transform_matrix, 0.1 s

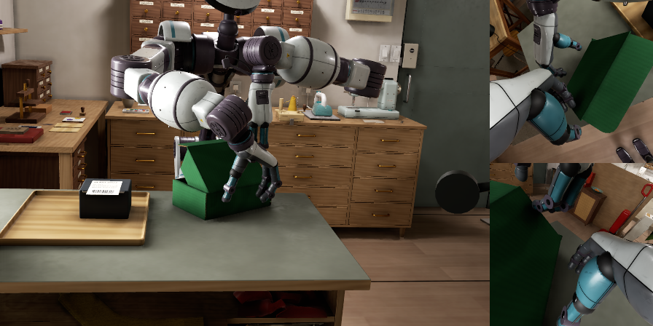R 826 -92 927, -19 -8 -98, -22 97 -4, 85, tips 14 -14 150, 30 91 155, 6 92 155. L 669 -46 1038, -52 9 -85, -85 3 53, 40, tips 21 -28 153, 30 -87 154, 6 -89 155. Base. Camera 2173 -510 1361, -93 27 -24, 27 96 6
right matrix: -0.956 -0.222 -0.194 0.826 -0.211 0.974 -0.080 -0.092 0.206 -0.036 -0.978 0.927; gripper: 0.085; thumb: 0.014 -0.014 0.150; index: 0.030 0.091 0.155; middle: 0.006 0.092 0.155
left matrix: -0.072 -0.849 -0.523 0.669 -0.996 0.032 0.085 -0.046 -0.055 0.527 -0.848 1.038; gripper: 0.040; thumb: 0.021 -0.028 0.153; index: 0.030 -0.087 0.154; middle: 0.006 -0.089 0.155
base: 0.000 0.000 0.000

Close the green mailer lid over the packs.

right matrix: -0.956 -0.220 -0.195 0.817 -0.208 0.975 -0.079 -0.096 0.207 -0.035 -0.978 0.917; gripper: 0.086
left matrix: -0.073 -0.840 -0.538 0.665 -0.993 0.011 0.118 -0.048 -0.094 0.543 -0.834 1.035; gripper: 0.041; thumb: 0.022 -0.028 0.153; index: 0.029 -0.089 0.154
